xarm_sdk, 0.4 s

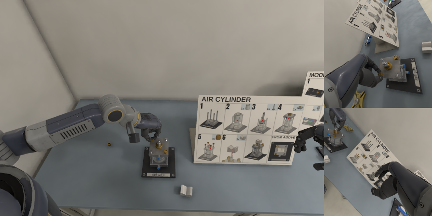R 403 -293 290, 0 0 -100, 87 50 0, 34, tips 15 22 125, 23 71 125, 6 71 125, -10 41 66, -21 39 60. L 455 155 128, 0 0 -100, -68 73 0, 0, tips 15 -36 124, 16 -57 126, 6 -45 62, -10 -43 56, -22 -42 51. Base. Head 15 45. Camera 112 20 666, 68 18 -71, 26 -97 0
right.set_servo_cartesian([402.6, -292.8, 289.9, -179.8, -0.1, 119.9])
right.set_gripper_position(303)
right.move_thumb(15.0, 22.0, 124.6)
right.move_index(23.4, 71.1, 125.4)
right.move_middle(6.0, 71.3, 124.9)
right.move_ring(-9.7, 40.6, 66.2)
right.move_little(-21.5, 38.9, 59.8)
left.set_servo_cartesian([455.0, 154.7, 127.6, 180.0, 0.1, -137.1])
left.set_gripper_position(0)
left.move_thumb(15.3, -36.1, 124.2)
left.move_index(16.4, -57.3, 125.6)
left.move_middle(6.4, -45.0, 62.5)
left.move_ring(-10.4, -42.7, 56.0)
left.move_little(-22.0, -42.1, 51.1)
base.move(0.0, 0.0, 0.0)
head.move(15.0, 45.1)

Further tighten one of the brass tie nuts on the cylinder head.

right.set_servo_cartesian([402.3, -292.6, 290.1, -179.8, -0.1, 119.9])
right.set_gripper_position(302)
right.move_thumb(15.2, 22.0, 124.6)
right.move_index(23.3, 71.0, 125.4)
right.move_ring(-9.8, 40.7, 65.5)
right.move_little(-21.3, 38.9, 59.8)
left.set_servo_cartesian([455.5, 155.2, 129.6, 180.0, 0.2, -142.2])
left.move_thumb(18.1, -70.0, 107.2)
left.move_index(23.5, -22.8, 106.2)
left.move_middle(6.3, -45.0, 62.3)
left.move_ring(-10.1, -42.1, 56.1)
left.move_little(-21.4, -41.3, 50.9)
base.move(0.2, 0.0, 0.0)
head.move(15.0, 44.9)
